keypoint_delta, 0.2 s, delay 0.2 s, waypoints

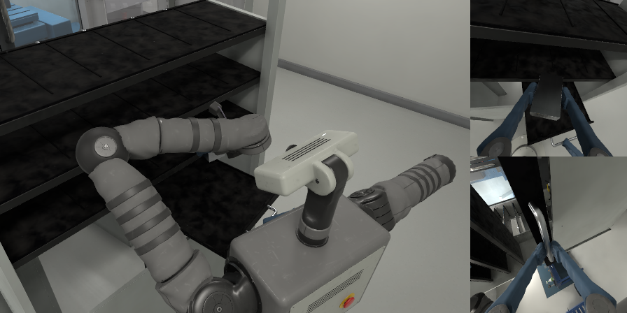R 173 1012 892, -96 29 5, 28 94 -18, 11. L -35 675 889, -42 65 64, 81 -6 59, 51. Camera 1925, 4 62 78, 100 -6 0

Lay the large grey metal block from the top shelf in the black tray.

R500500501502512496497492500 L531607540465505482492502479
